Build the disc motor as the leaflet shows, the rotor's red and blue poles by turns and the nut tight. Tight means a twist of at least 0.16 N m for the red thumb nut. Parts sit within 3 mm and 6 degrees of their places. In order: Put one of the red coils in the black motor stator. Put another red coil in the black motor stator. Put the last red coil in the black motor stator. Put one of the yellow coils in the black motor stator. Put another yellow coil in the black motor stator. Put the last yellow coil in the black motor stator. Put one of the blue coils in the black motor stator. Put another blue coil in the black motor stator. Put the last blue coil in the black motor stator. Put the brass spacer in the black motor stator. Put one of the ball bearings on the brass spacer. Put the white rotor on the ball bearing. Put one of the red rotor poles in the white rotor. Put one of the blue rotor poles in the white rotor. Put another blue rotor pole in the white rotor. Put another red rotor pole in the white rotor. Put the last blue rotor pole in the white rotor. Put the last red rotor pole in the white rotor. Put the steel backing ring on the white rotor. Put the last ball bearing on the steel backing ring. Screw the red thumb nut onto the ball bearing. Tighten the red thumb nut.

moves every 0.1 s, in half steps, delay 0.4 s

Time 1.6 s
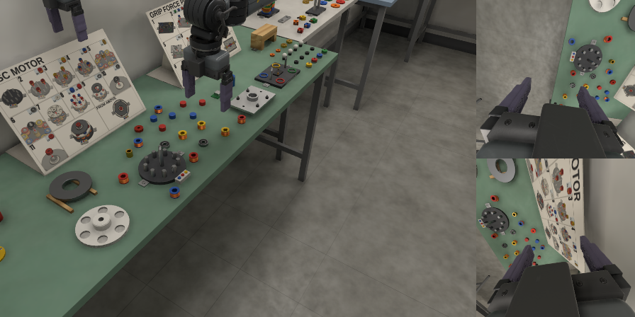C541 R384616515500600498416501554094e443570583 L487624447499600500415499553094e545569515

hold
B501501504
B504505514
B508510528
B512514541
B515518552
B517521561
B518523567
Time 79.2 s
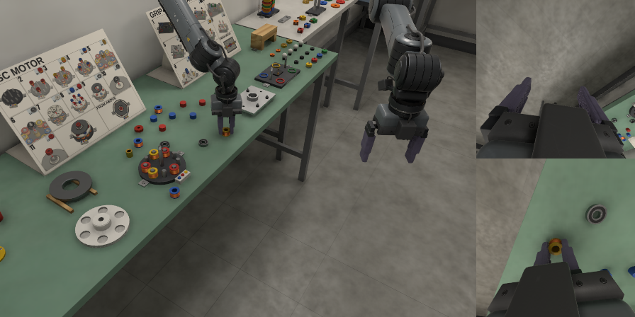C541 R496693508501600498401501487025e443585556 L590640417499600500400499499094e602585507

R476452473
R457472449
R448486431
R445496425e501506456
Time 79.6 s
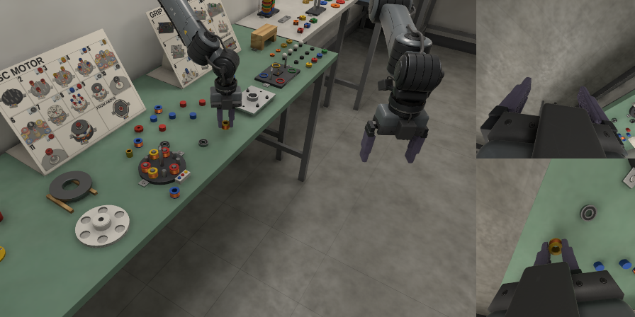C541 R495682507501600498401501487025e440583560 L590640417499600500400499499094e602585507

R445500427
R444502431
R446504431 L500500500
R446504429
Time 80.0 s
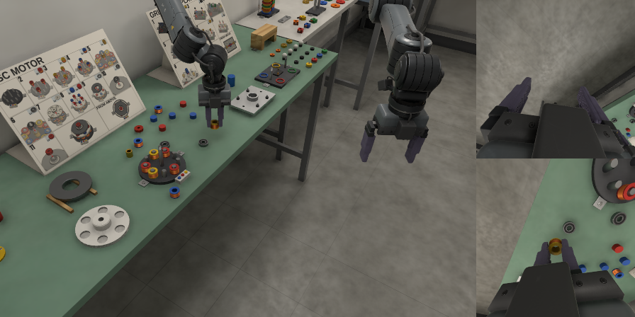C541 R484679493501600498401501487025e440584554 L590640417499600500400499499094e602585507

R446500433
R450500439
R459504446
R469510458
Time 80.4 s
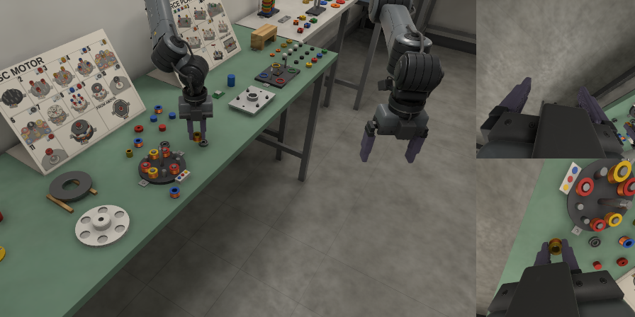C541 R471679477501600499401501487025e440584544 L591640417499600499400499499094e602585507

R483518477
R494520492
R498514500
hold
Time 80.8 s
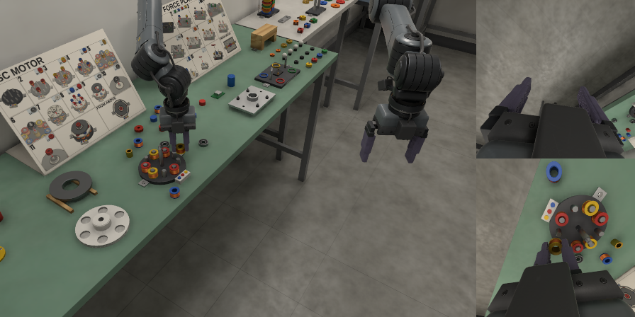C541 R462680466501600499401501487025e441583534 L590640417499600499400499499094e602585507

hold
hold
R502502502
R504504502
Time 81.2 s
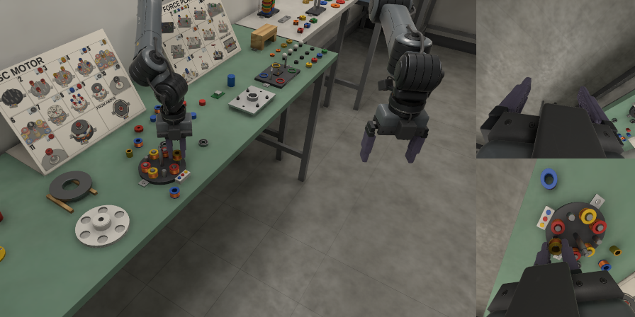C541 R461684465501600498401501487025e442583533 L590640417499600500400499499094e602585507

hold
R502504500
R500506500
R500508500
R500512498
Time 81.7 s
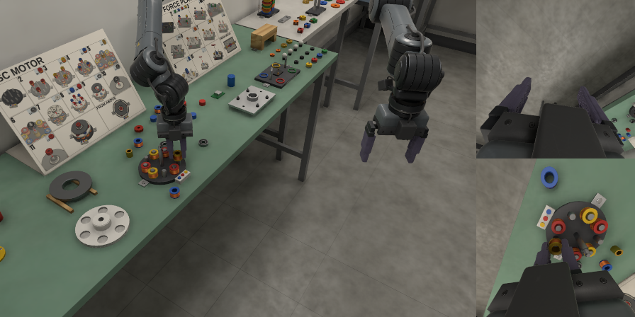C541 R462684465501600499401501487025e442583533 L591640417499600500400499499094e602585507

R500514500
R500516500
R500516500
R500514500
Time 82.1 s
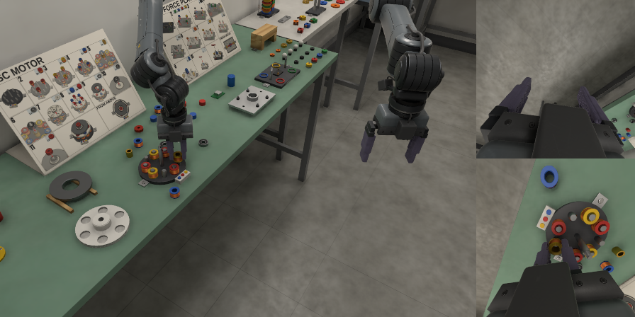C541 R462686465501600498401501487025e442584532 L590640417499600500400499499094e602585507

R500512500
hold
hold
hold
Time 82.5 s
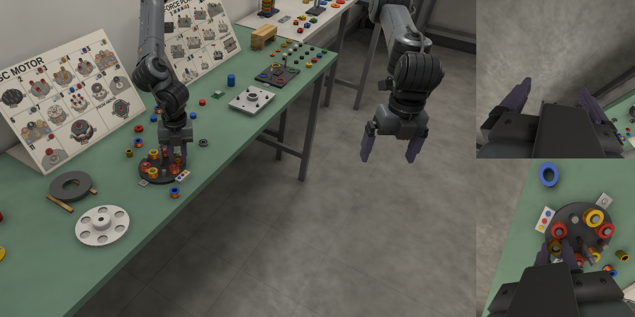C541 R462690465501600499401501487025e444584531 L590640417499600500400499499094e602585507

R500498500500500500515
R500498500500500500511
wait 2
R500498500
R500490500
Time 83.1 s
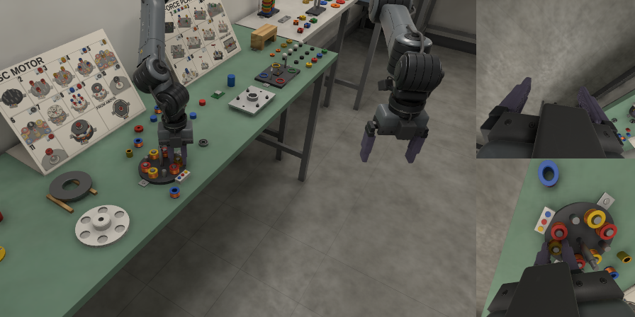C541 R462690465501600498401501487029e444584531 L590640417499600500400499499094e602585507

R498482500
R498474500
R498468500
R500468500
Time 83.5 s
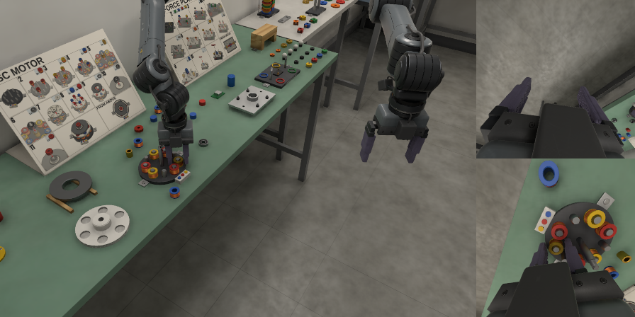C541 R462689465501600498401501487036e443584532 L591640417499600500400499499094e602585507

R500472500
R500478502
R500484502
hold
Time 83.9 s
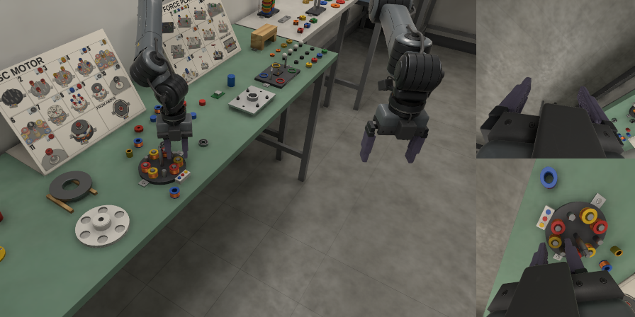C541 R461683465501600498401501487036e441583534 L590640417499600500400499499094e602585507

hold
hold
hold
R503500514500496500500
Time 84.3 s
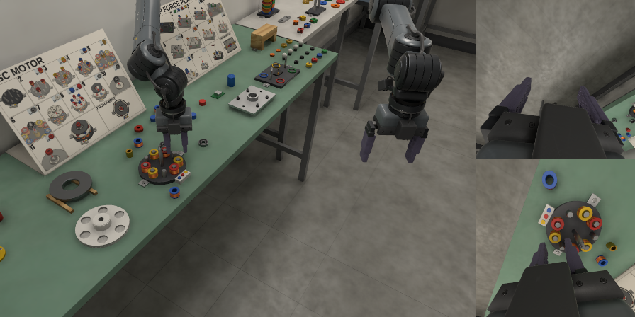C541 R461679465501600498401501487036e440583534 L590640417499600500400499499094e602585507

R506500532500494500506
R503500554500492500500
R498500570500490500500
R485502581500488500500
R471502584500486500500
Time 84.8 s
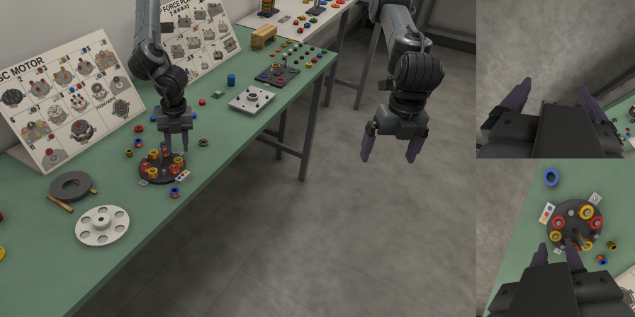C541 R462679468501600498401501485036e439583537 L591640417499600500400499499094e602585507

R465502584502486498500
R463502586502488498500
R463500586500488500500
R461496585500488500500
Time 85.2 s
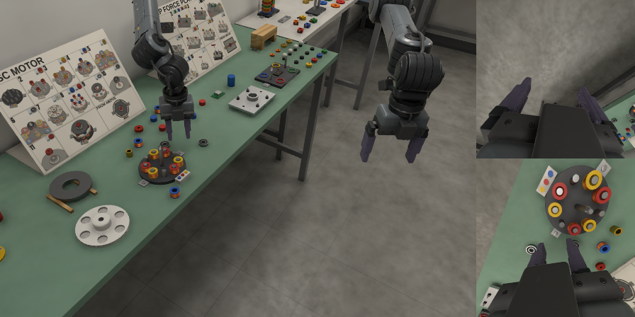C541 R459679486501600498403501476042e431578550 L591640417499600500400499499094e602585507

R459498583500488500500
R459502581500488500500
R461502581500486500500
R461500581500486500500e465438520
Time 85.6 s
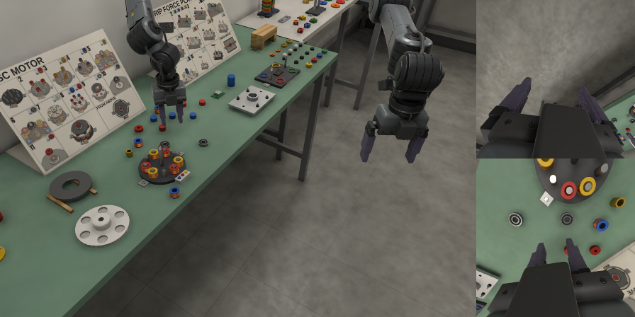C541 R451679505502600499406501467042e421567562 L591640417499600500400499499094e602585507

R465500578500488500500
R470504572500490500500
R476512562500492500500
R479520547500494500500
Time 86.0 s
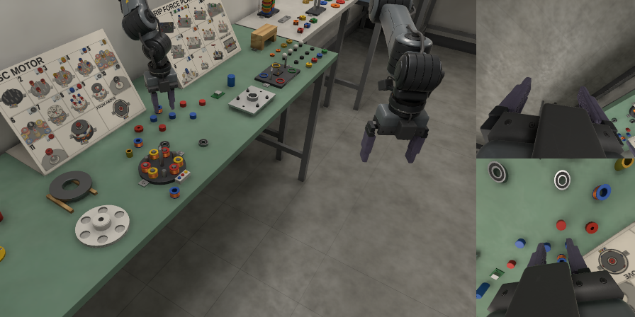C541 R442679523502600500410501457042e414554569 L591640417499600500400499499094e602585507

R488524525498496500500
R498524508
R502516500500500500500
hold
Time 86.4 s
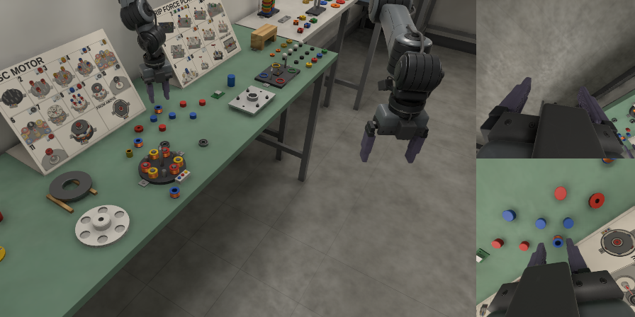C541 R436682537502600500412501452042e411548572 L590640417499600500400499499094e602585507

hold
hold
R498506500
R496512500
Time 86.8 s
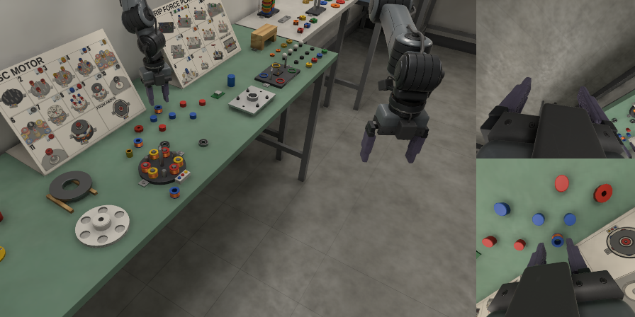C541 R436685538502600499413501451042e413551573 L591640417499600500400499499094e602585507

R494520500
R494524502
R496524502
R498522502
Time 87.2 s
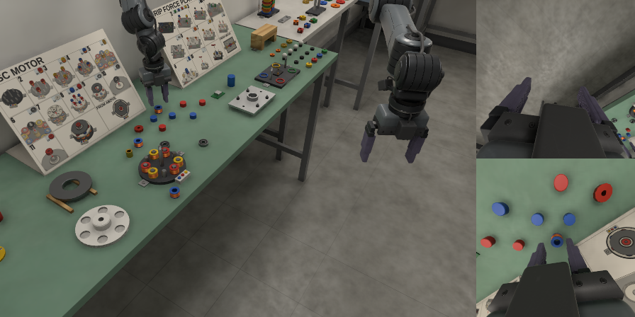C541 R435686538502600499413501451042e414552573 L590640417499600500400499499094e602585507

R500516500
R500510500
hold
R500502500
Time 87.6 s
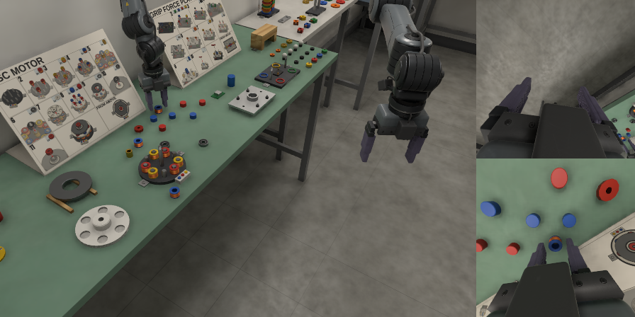C541 R435692538502600499413501451042e416556573 L590640417499600500400499499094e602585507

R500500500500500500479
hold
hold
hold
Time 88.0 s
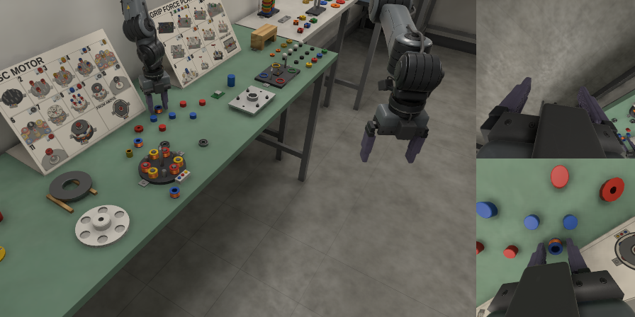C541 R435693538502600499413501451042e417557573 L590640417499600500400499499094e602585507

hold
hold
hold
R500500500500500500492
hold
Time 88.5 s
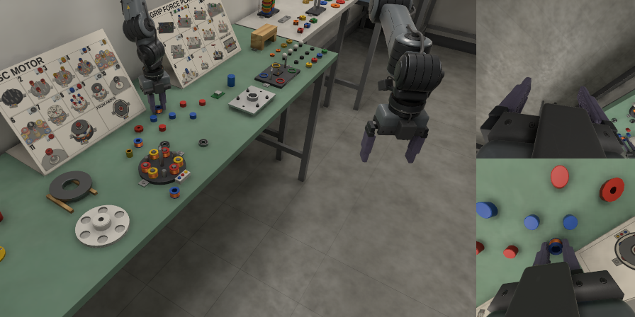C541 R435693538502600499413501451027e417557573 L590640417499600500400499499094e602585507

hold
R498486500
R498470500
R498450498
R502440492500498500500
R510450467500494500500
R522466441500492500500
R529484424500490500500
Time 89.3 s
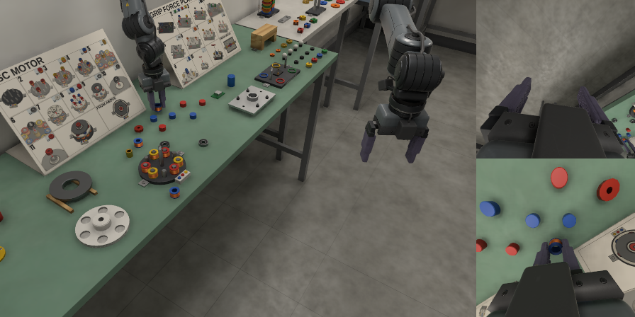C541 R434688538502600499413501451027e413551573 L590640417499600500400499499094e602585507

R531496420502490500500
R533502420502490500500
R533500418500488500500
R531498418500488500500
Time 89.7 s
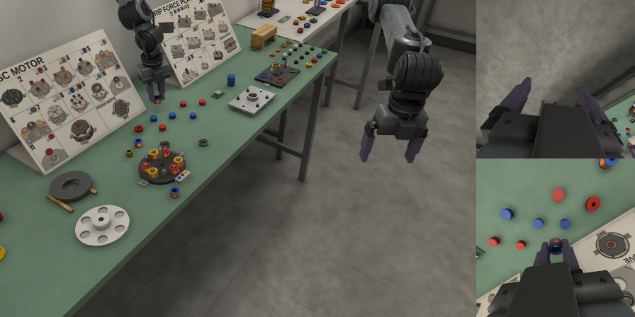C541 R438678529502600499415501447027e411549568 L590640417499600500400499499094e602585507

R529496418500490500500
R529498420500490500500
R527502424500490500500
R527504424500490500500
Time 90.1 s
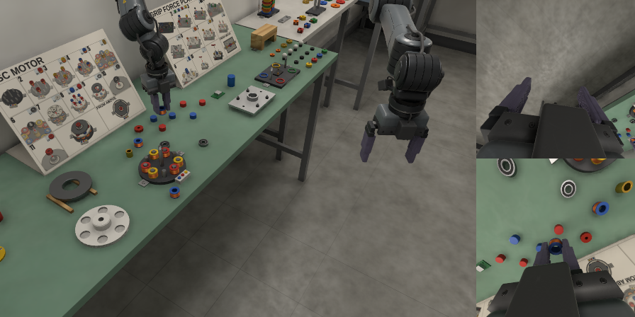C541 R445678511502600500420501440027e416561561 L591640417499600500400499499094e602585507

R525504420500488500500
R523502422500488500500
R522500429500490500500
R518504441500492500500
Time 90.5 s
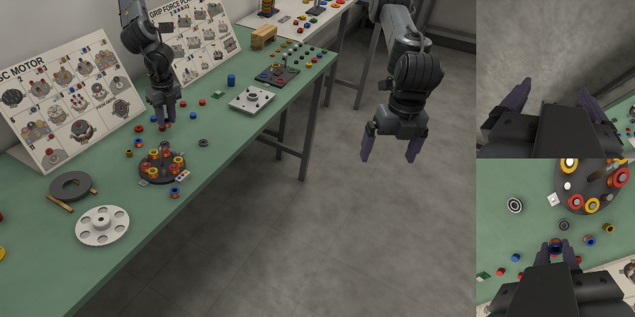C541 R451679493502600500425501434027e423570550 L590640417499600499400499499094e602585507

R517512455
R510518475500498500500
R504520494
R500514502
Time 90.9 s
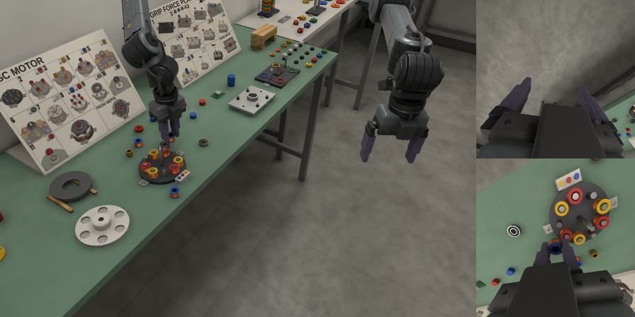C541 R456679477502600500431502428027e430576538 L590640417499600499400499499094e602585507

hold
hold
hold
R500502500
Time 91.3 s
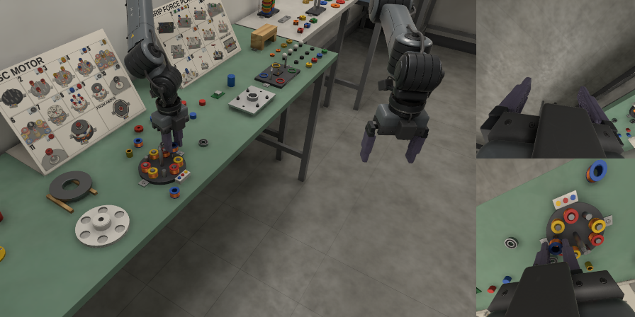C541 R458683472502600500432502427027e433578535 L591640417499600500400499499094e602585507

R502504498
R502506498
R500506500
R500506500
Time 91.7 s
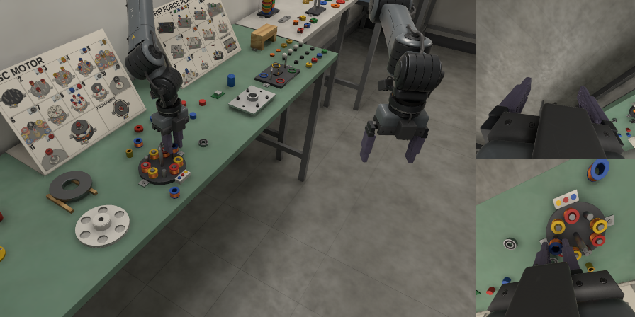C541 R458683472502600500432502427027e433578535 L590640417499600500400499499094e602585507

R502508500
R502510500
R500512500
R500514498
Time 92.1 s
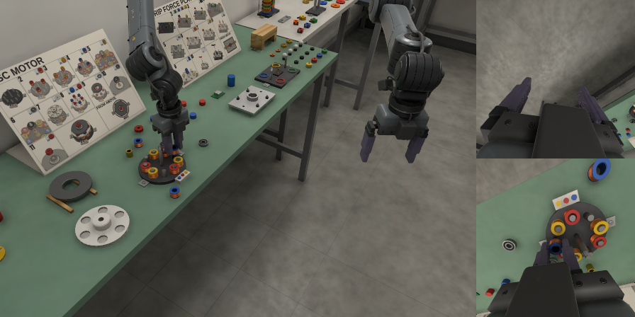C541 R458685472502600500432502427027e434578535 L590640417499600500400499499094e602585507

R500516498
R500514498
R500512500
R500508500
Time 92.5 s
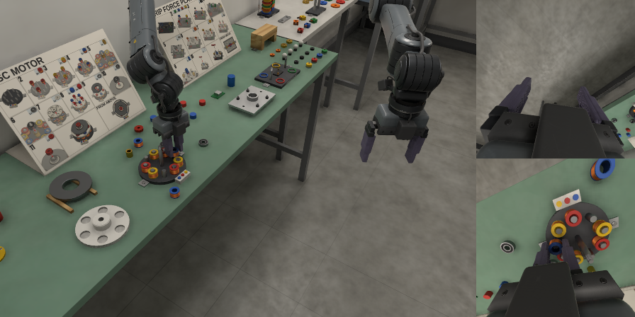C541 R458688472502600500432502427027e435579534 L590640417499600500400499499094e602585507

hold
hold
R500502498
R500500498500500500515
